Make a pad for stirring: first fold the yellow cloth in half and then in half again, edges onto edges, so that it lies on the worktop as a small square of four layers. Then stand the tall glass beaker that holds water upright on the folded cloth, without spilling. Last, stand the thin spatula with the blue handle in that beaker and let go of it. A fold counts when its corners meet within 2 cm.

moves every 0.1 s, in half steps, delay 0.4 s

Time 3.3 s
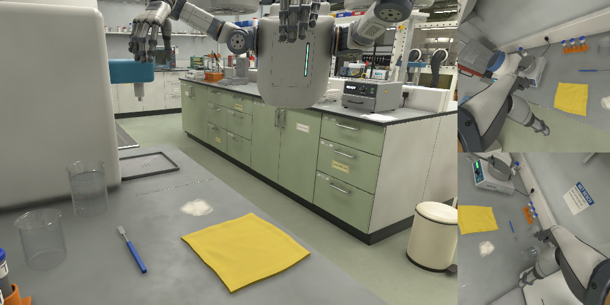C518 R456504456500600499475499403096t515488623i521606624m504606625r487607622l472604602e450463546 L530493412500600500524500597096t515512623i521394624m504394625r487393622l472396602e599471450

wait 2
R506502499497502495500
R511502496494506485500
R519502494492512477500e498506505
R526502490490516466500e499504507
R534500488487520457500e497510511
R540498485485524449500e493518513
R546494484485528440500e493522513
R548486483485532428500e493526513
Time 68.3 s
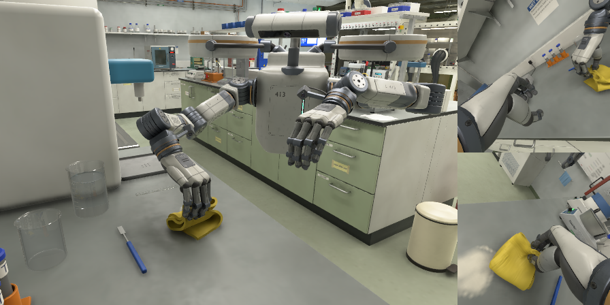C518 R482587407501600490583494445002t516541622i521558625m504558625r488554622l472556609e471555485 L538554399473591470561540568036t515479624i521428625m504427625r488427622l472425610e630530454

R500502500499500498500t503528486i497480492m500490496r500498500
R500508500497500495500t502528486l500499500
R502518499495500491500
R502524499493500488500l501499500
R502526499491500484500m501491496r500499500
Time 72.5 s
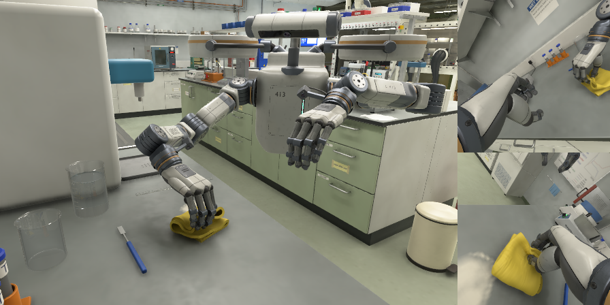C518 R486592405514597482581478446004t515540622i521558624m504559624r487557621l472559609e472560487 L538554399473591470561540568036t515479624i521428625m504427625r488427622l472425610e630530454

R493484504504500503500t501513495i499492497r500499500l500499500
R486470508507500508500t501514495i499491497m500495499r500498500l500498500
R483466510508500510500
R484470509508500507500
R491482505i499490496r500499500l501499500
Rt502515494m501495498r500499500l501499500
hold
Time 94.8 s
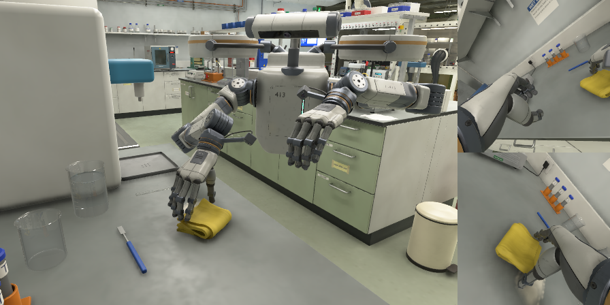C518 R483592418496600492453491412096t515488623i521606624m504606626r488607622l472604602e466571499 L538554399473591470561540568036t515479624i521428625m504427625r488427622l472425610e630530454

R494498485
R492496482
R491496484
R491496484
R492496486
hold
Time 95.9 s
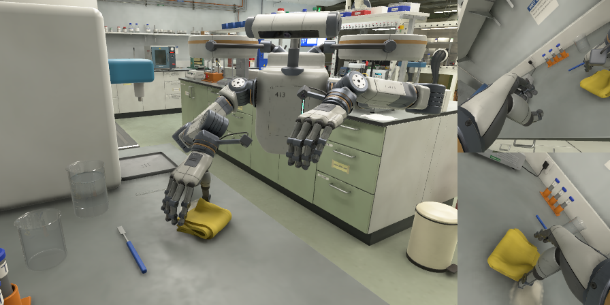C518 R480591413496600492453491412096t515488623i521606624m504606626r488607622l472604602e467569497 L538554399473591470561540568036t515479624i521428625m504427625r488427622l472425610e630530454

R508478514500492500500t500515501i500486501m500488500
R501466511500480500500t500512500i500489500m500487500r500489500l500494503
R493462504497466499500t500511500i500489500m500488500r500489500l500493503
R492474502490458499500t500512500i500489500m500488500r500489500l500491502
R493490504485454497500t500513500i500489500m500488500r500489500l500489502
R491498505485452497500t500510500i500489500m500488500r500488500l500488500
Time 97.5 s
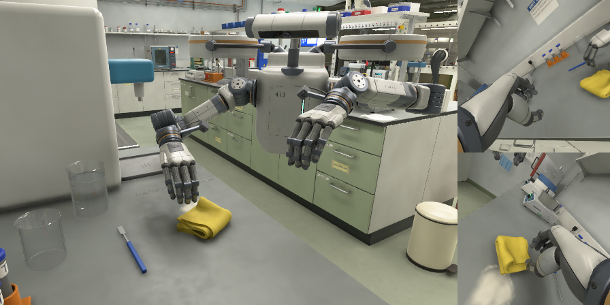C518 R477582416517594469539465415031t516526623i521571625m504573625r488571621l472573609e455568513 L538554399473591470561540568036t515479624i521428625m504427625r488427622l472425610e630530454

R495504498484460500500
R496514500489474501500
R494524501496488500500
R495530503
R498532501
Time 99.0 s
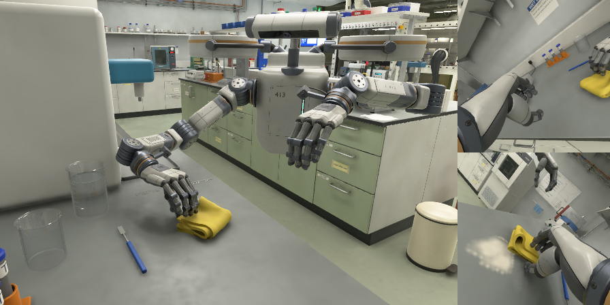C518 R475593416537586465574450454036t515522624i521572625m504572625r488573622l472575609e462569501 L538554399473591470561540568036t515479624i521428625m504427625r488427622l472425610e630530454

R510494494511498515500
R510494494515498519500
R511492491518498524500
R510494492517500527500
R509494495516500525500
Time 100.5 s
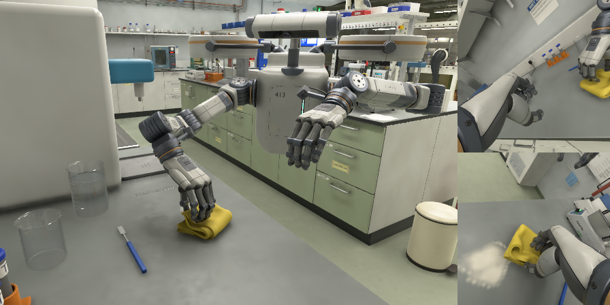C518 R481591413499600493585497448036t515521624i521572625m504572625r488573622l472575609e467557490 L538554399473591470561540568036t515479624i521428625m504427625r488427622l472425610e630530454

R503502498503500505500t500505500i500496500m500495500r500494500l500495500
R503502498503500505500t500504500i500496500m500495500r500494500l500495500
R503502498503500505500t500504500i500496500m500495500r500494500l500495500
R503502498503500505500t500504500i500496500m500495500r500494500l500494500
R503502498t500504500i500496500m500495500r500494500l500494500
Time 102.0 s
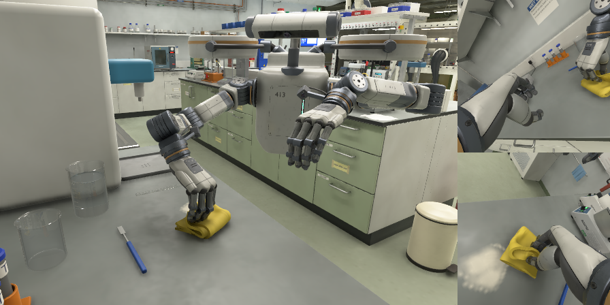C518 R483592412492600496585505448006t515535626i521557626m504554627r488548621l472552610e468555487 L538554399473591470561540568036t515479624i521428625m504427625r488427622l472425610e630530454

Rt500512497i499496498m501496498
Rt501519495i499493497m500493498
Rt502526491i498489495m500491496
Rt502527490i499487495m501491496
hold
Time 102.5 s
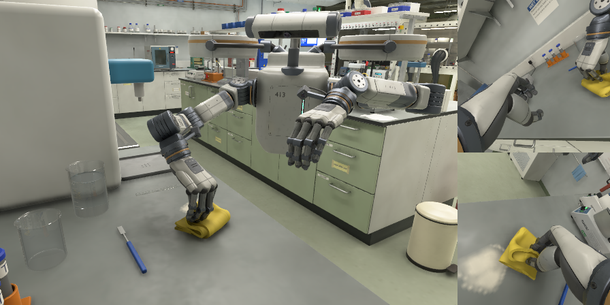C518 R484592412492600496585505448005t515533626i522552626m504552626r488547621l472549609e468555487 L538554399473591470561540568036t515479624i521428625m504427625r488427622l472425610e630530454

hold
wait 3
R502486499498500497500
R505472497497500490500
R504466495495500487500
R505470497496500489500
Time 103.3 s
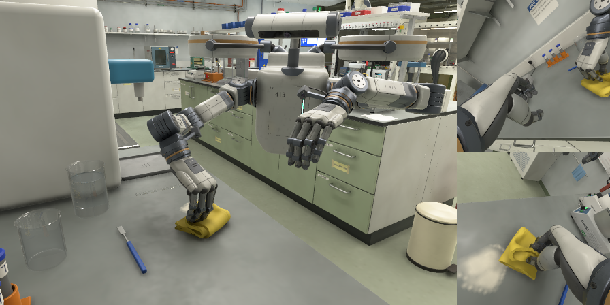C518 R484592412492600496585505448002t516535625i523553626m504552627r488547621l472549609e468555487 L538554399473591470561540568036t515479624i521428625m504427625r488427622l472425610e630530454

R503484498499500494500
hold
hold
hold
R496500493500494500500
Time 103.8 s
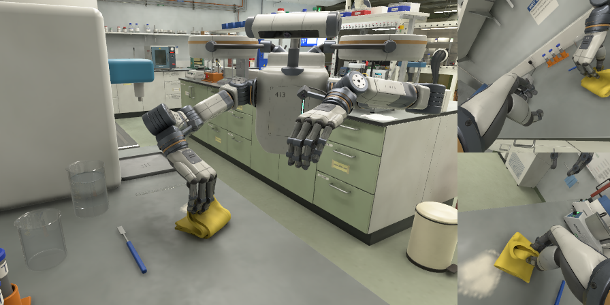C518 R485586411500600493585497448002t516535625i523553626m504552627r488547621l472549609e468554487 L538554399473591470561540568036t515479624i521428625m504427625r488427622l472425610e630530454

R493502488499488498500
R494504485499484498500
R493508488498484501500
R493514495500492504500
R493520499501498506500
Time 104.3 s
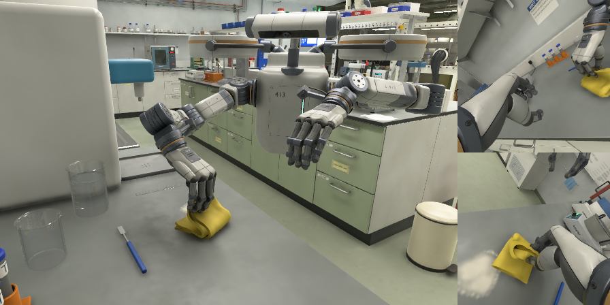C518 R485585410502600493587495451002t516536625i523553626m504552627r488547621l472549609e469553486 L538554399473591470561540568036t515479624i521428625m504427625r488427622l472425610e630530454

R494522501500500509500
R495520503499500507500
R497512502
hold
hold
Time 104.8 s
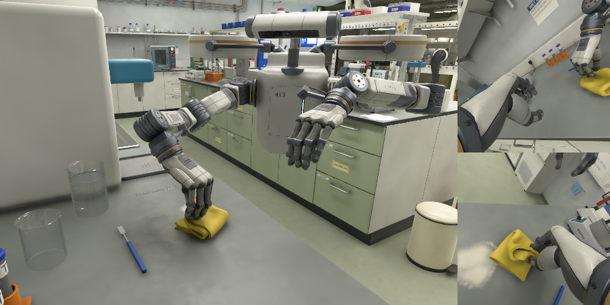C518 R483589408500600493591497458002t516536625i523553626m504552627r488547621l472549609e474548481 L538554399473591470561540568036t515479624i521428625m504427625r488427622l472425610e630530454

hold
R498500501t501523491i497489495m500492495r500501501l500501500
R495498503t500513495i498498498m500500498r499508501l499506500
R493498504t499497499i499512501m500511500r500513501l499516501
R493498504t500489499i500514500m500514499r500516500l500519500
R495498503t500487500i500514499m500515499l501513500
R495498503t500490500i500507499m500509499r500508499l501506499
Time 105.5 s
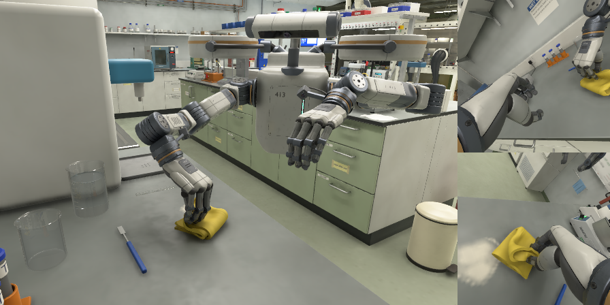C518 R482591408498600493591499458002t516536625i522553626m504552627r488547621l472549609e474550482 L538554399473591470561540568036t515479624i521428625m504427625r488427622l472425610e630530454

R493498504t500497500i500502499m500503499r500506500l501504499
R493498504i500499500
Rm500499500r500503500
Rl500501500
hold
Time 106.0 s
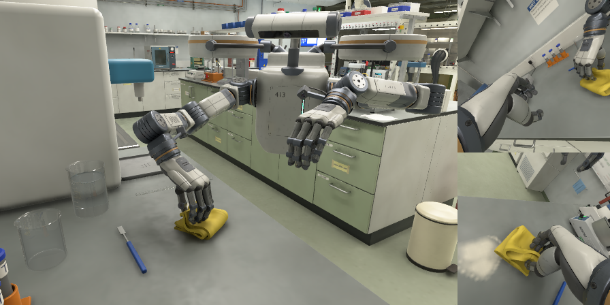C518 R480590409498600493591499458030t515525624i521569625m504569625r487565622l472568609e473550483 L538554399473591470561540568036t515479624i521428625m504427625r488427622l472425610e630530454

hold
R493488504502502499500t500488500i500512500m500512500r500511500l500511500
R484474509503502496500t500484500i500516500m500515500r500516500l501513501
R483464510502504495500m500514500r500512500
R486460508503504494500r500507500
R488452507503504494500l499504499
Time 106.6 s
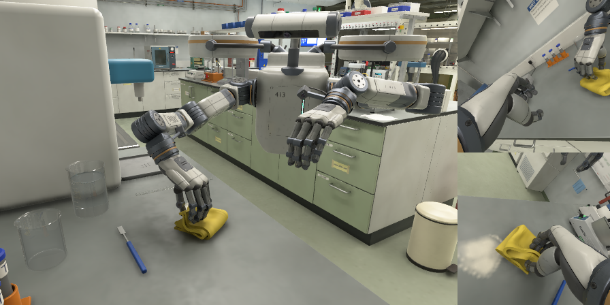C518 R479590410498600493591499458029t515525624i521568625m504569625r487569622l472571609e472550483 L538554399473591470561540568036t515479624i521428625m504427625r488427622l472425610e630530454

R490446503503506494500
R492452502503506494500
R497464502l500501500
R498480501501502497500
hold
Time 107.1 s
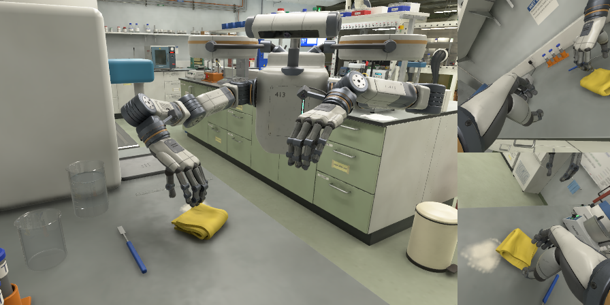C518 R476578412503600495589495455060t515509624i521584625m504584625r487584622l473585609e471545483 L538554399473591470561540568036t515479624i521428625m504427625r488427622l472425610e630530454

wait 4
Re510500492
Re513504490
Re517504490
Re517504490
R498498501502504499500t500492500i500508500m500508500r500508500l501504499e510512494
R493496504503516496500t500481500i500520500m500520500r500516500l500513495e510540497
R488496507502530492500t500482499i500520499m500520500r500520500l500514495e488556516
R481494511501544490500t500487498
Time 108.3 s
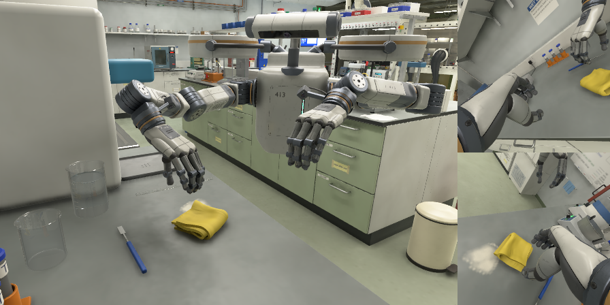C518 R475572412506600497588493452060t515509624i521584625m504584625r487585622l472587609e471540482 L538554399473591470561540568036t515479624i521428625m504427625r488427622l472425610e630530454

R479490516502554487500r500507499l500505498
R477490517503560485500m500502500l500503498
R477490517505562484500
R479490516505562484500t500499500
R479490516503562485500
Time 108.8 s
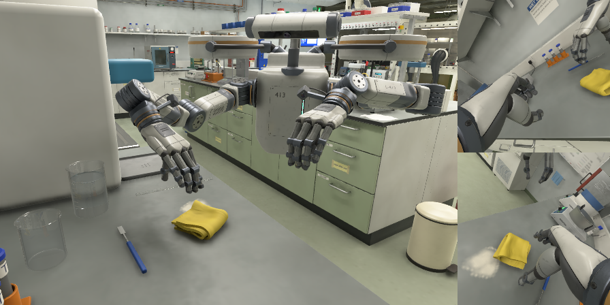C518 R473571413510599497578490439096t515491624i521604625m504603626r487603622l472600605e469550485 L538554399473591470561540568036t515479624i521428625m504427625r488427622l472425610e630530454

R477490517503560485500
R477492517504560482500
R477492515504562482500
R477492515505562484500
R477492517505562484500
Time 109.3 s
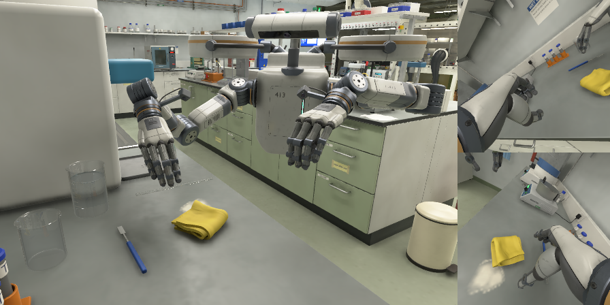C518 R467568418521597490525484404096t515487623i521605624m504606626r487606621l473601604e463564497 L538554399473591470561540568036t515479624i521428625m504427625r488427622l472425610e630530454

R479494516505560484500
R479494516505560484500
R479492516501562486500e511510496
R477492517495560491500
R477494517488558495500
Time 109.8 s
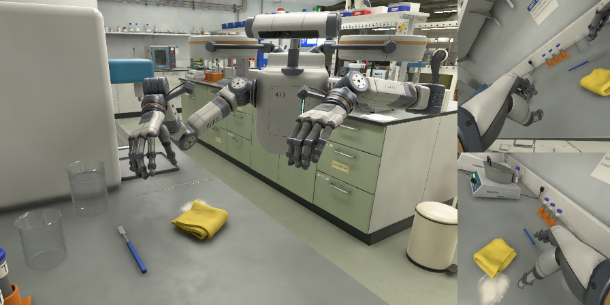C518 R461566422527594479471487405096t515488623i521605624m504606626r487606621l473601604e461570504 L538554399473591470561540568036t515479624i521428625m504427625r488427622l472425610e630530454

R478496519483560498500
R478496519480560502500
R478496519479560503500
R480496518479560503500e526522490
R479496516480560502500
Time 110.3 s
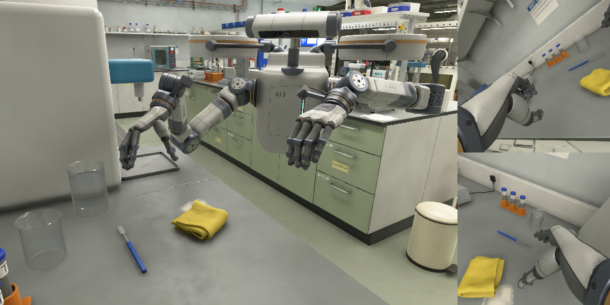C518 R454563427520590461419492441096t515488623i521605624m504606626r487606621l473601604e464574505 L538554399473591470561540568036t515479624i521428625m504427625r488427622l472425610e630530454

R479496516480558502500
R478498514479558503500
R478498514479560503500
R477498513479562503500e549506464
R477496513479562503500e569510455
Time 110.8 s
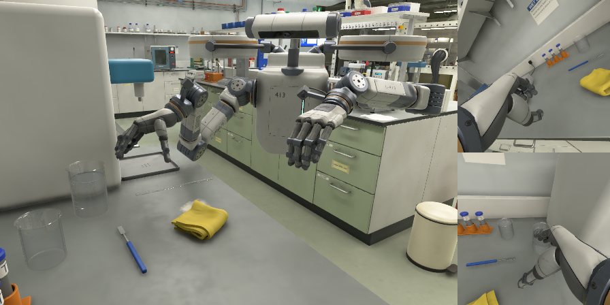C518 R447562431489580440401484497096t515488623i521605624m504606626r487606621l473601604e470580504 L538554399473591470561540568036t515479624i521428625m504427625r488427622l472425610e630530454

R477498513479560503500e567502456
R478500510480558504500
R478500510481556504500
R480498509483550503500
R485498506488536502500
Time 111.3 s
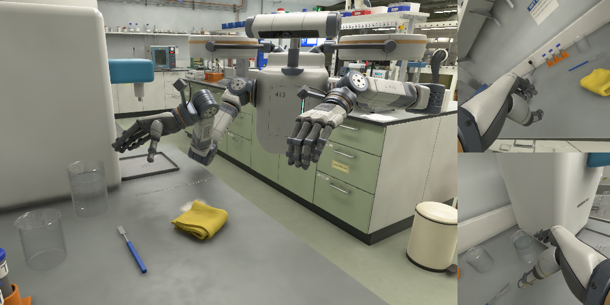C518 R440561435453566442417488554096t515488623i521605624m504606626r487606621l473601604e481582496 L538554399473591470561540568036t515479624i521428625m504427625r488427622l472425610e630530454

R492500502492522502500
R497500502496510500500
hold
hold
hold
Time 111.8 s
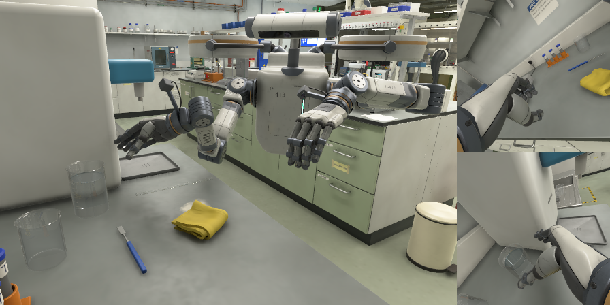C518 R434560438428557461451498587096t515488623i521605624m504606626r487606621l473601604e488576487 L538554399473591470561540568036t515479624i521428625m504427625r488427622l472425610e630530454

R487512493
R474526487
R466534480500502500500
R462538478
R461536478
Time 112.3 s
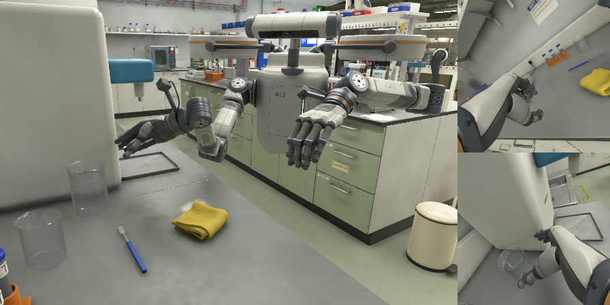C518 R433560438426556463455500589096t515488623i521605624m504606626r487606621l473601604e489575486 L538554399473591470561540568036t515479624i521428625m504427625r488427622l472425610e630530454

R458534478
R458532478
R459532479
R466526485
R477518488
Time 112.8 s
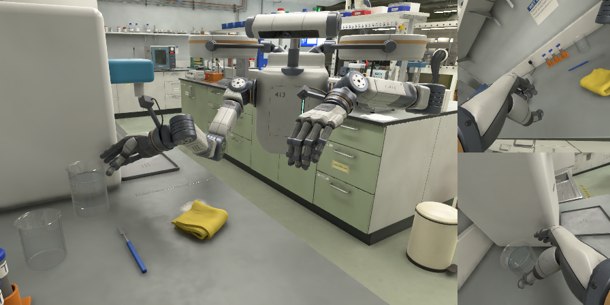C518 R423570433425556464456500590096t515488623i521605624m504606626r487606621l473601604e487574486 L538554399473591470561540568036t515479624i521428625m504427625r488427622l472425610e630530454

R487508493
hold
R500500500
hold
Rt500505501i500496501m500495500r500494500l499495503
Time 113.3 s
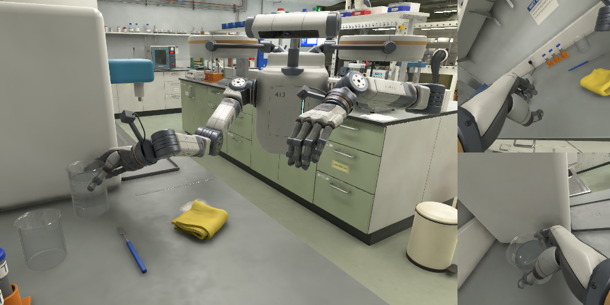C518 R414577428426556463456500590096t515488623i521605624m504606626r487606621l473601604e485569484 L538554399473591470561540568036t515479624i521428625m504427625r488427622l472425610e630530454

hold
Rt500505501i500493501r500494500l500495503
Rt500507501i500494500m500496500r500494500l500495502
Rm500496500r500494500
Rt500505500i500496500m500496500r500494500
Rt500504500i500501500m500496500r500494500l500492501
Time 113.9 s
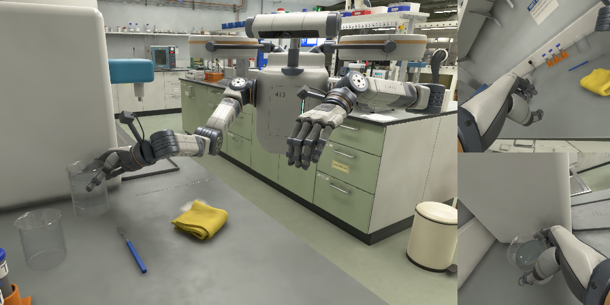C518 R414577428426556463456500590096t515491624i521602625m504603626r487602621l472597606e484569483 L538554399473591470561540568036t515479624i521428625m504427625r488427622l472425610e630530454

Rt500503500i500501500m500496500r500494500
Rt500504500m500495500r500494500l500494500
Rt500504500m500495500r500499500l500495500
Rt500499500m500495500l500494500
Rt500512501i500493501m500498500r500498501l500509499
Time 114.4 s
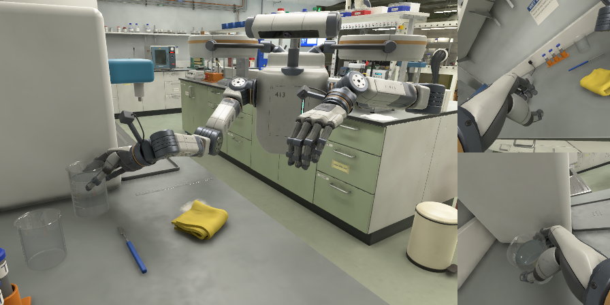C518 R414577428426556463456500590082t515500625i521597625m504596626r487592621l472587609e484569483 L538554399473591470561540568036t515479624i521428625m504427625r488427622l472425610e630530454

Rt501526500i500486502m500495500r500496501
Rt502538496i499481501m500492499r501495500
Rm500491499
Ri499481500m500489499
Rr500494500l500499500
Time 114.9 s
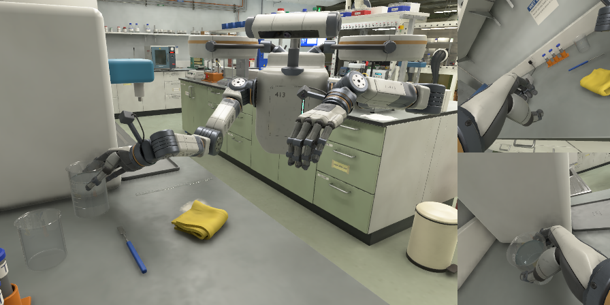C518 R414577428426556463455500590078t515501625i521595626m504593626r487591622l472586609e484569483 L538554399473591470561540568036t515479624i521428625m504427625r488427622l472425610e630530454

Rt501533496r500493500
hold
R500496500
R503482501
R508464502
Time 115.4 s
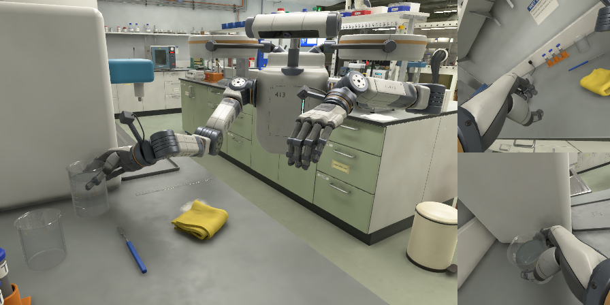C518 R414577428426556463455499590075t515504625i521595625m504594625r487592621l472592608e484569483 L538554399473591470561540568036t515479624i521428625m504427625r488427622l472425610e630530454

R517444502
R528438501500498500500
R539444496500492500500
R549454493500484500500
R562468488500476500500
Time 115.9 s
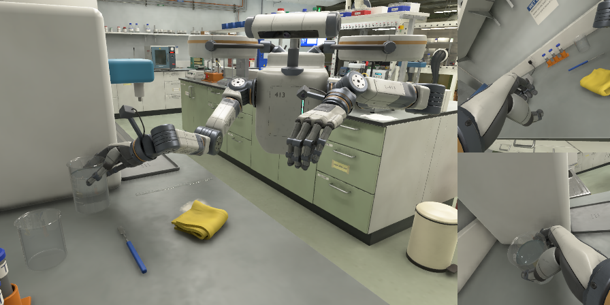C518 R415572428426556463456500590075t514504625i520595625m503594625r487592621l472591608e484568483 L538554399473592470561540568036t515479624i521428625m504427625r488427622l472425610e630530454

R572478485500470500500
R582486482500468500500e521534513
R581490480498468501500e519530514
R581490478498466501500
R581490480500466500500t504534496i501481501
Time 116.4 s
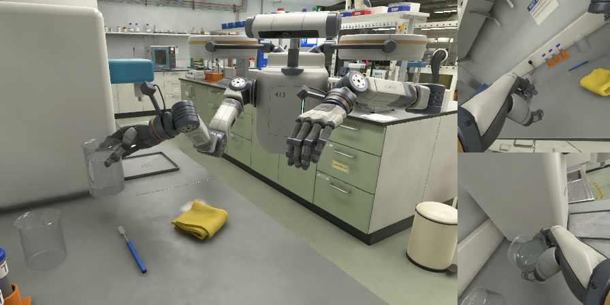C518 R428561426432557453443500582075t514504625i520595625m503594625r487592621l472591608e488570483 L538554399473591470561540568036t515479624i521428625m504427625r488427622l472425610e630530454

R581492480500466500500
R580492479498466501500
R580490479498466501500
R578490479500466500500e518510504
R578490479499466498500e510506501
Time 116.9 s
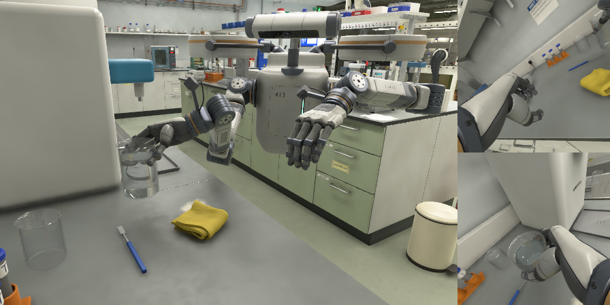C518 R449559420448556436422500562075t514504625i520595625m503594625r487592621l472591608e495578486 L538554399473591470561540568036t515479624i521428625m504427625r488427622l472425610e630530454

R572494481499470498500e497502504
R560506485500476500500e497506506
R544518489500482500500
R526526493
R511526499
